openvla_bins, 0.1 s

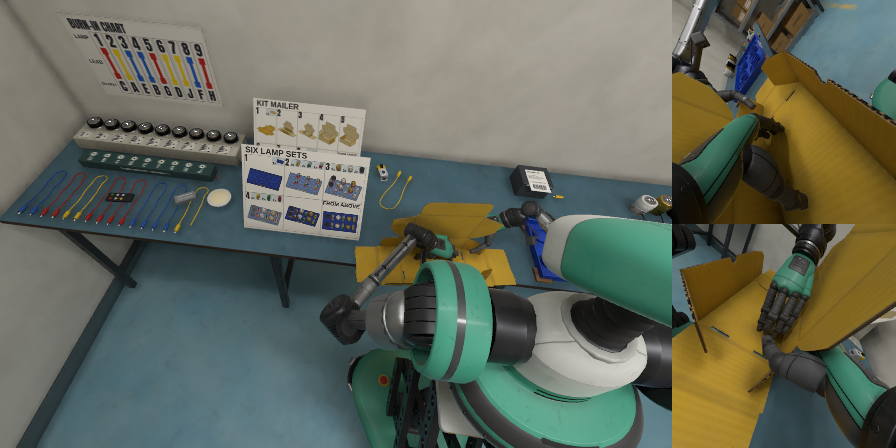R 484 66 1107, -13 57 81, -99 -13 -7, 61, tips 73 71 89, 24 141 100, 5 154 102, -18 147 95, -40 123 85. L 340 120 1075, -1 37 93, -100 -5 1, 96, tips 15 13 122, 21 -102 125, 4 -107 125, -12 -107 122, -28 -105 102. Base. Camera 1746, 5 -57 -82

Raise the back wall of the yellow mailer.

131 129 127 128 129 129 163 128 128 128 128 128 128 128 128 128 128 128 128 128 128 128 130 128 128 128 129 130 226 128 128 128 128 128 128 128 128 128 128 128 128 128 128 128 128 128 128
